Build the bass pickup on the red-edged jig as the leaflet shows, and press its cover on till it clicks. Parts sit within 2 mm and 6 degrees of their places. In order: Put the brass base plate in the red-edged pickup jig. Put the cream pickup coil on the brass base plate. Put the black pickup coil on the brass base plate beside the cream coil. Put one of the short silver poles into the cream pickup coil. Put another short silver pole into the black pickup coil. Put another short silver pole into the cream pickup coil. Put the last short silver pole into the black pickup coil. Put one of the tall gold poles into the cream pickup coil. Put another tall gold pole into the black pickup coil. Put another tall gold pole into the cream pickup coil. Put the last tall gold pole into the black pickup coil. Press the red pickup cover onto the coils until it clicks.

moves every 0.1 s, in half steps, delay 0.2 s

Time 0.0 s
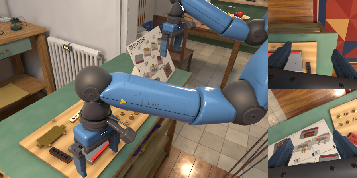C533 R545589454500600500433500426094e617555431 L484616330500600500433500426094e563566333

hold
B501502496
B504506485
B508511471
B511516458
B515520446
B518523437
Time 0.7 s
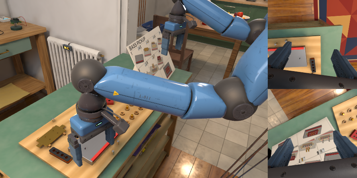C533 R547589459500600500428500430094e617555431 L479615339500600500428500430094e559566336

B519525431
B519526428
L502498501 B520525429
B519524433
B517522439
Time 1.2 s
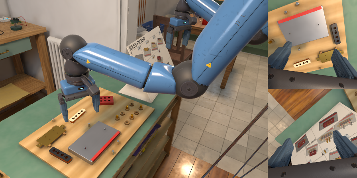C533 R559589481500600500412500453094e620555435 L460616384500600500412500453094e536566361

B514519448
B510514460
B506509475
B503504489
hold
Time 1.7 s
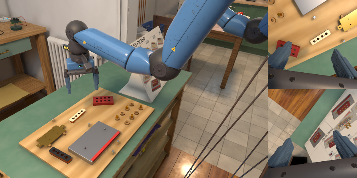C533 R570590493500600500405500468094e622555436 L456616414500600500405500468094e527566377

hold
hold
hold
hold
R499504502 L500504500
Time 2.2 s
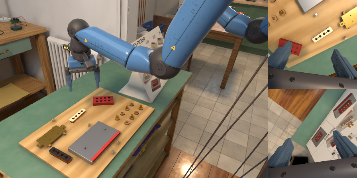C533 R571589493500600500405500469094e622555437 L456615416500600500405500469094e527566379

R500514500e500514500 L500514500e500514500
R503530499e500532500 L501528498e500532500
R501542498e501542498 L501542498e500542500
R500550500e501544498 L500552500e500542500
R500548500e501542498 L499550502e500542500
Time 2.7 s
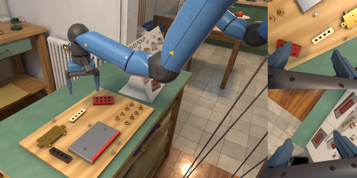C533 R571594493500600500405500469094e622558436 L456620415500600500405500469094e526569379

R500544500e500542500 L499542502e500542500
R500540500e500540500 L500538500e500542500
R500536500e499540502 L503536499e500542500
R500524500e497538503 L503526499e500540500
R500510500
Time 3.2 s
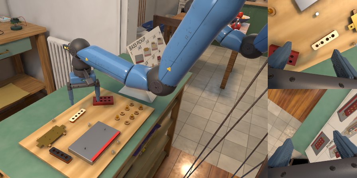C533 R571608493500600500405500469094e622572436 L456634416500600500405500469094e527583379

hold
hold
hold
hold
L488502485500510500469
L475502468500522500500
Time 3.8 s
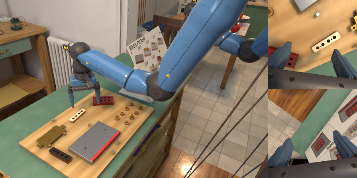C533 R571609493500600500405500469094e622575437 L456636416500600500405500469094e527586379

L467502456500530500500
L462502451500534500500
L461502448500536500500
L461504448500536500500
L458504449499536502500
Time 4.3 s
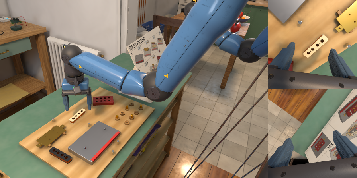C533 R571609493500600500405500469094e622575437 L448636406500600500400500493065e522585376

L458506449499538502500
L458506449500538500500
L458506449500536500500
L460510452499536502500
L467512456499532502500
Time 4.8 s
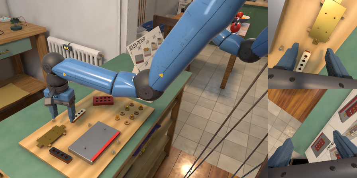C533 R571609493500600500405500469094e622575437 L437638391501600500404501529063e514581373

L477514469499520502500
L491514484
L496508492
hold
hold
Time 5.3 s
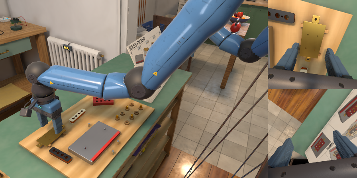C533 R571609493500600500405500469094e622575437 L431641383500600500411500546063e510579371

hold
hold
L504514499
L507530498
L505530498500498500500
L501522496
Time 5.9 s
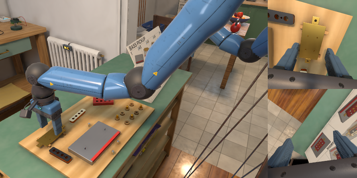C533 R571609493500600500405500469094e622575437 L431643383500600500411500546063e510579371

L501512498
hold
hold
L500498500500500500478
hold
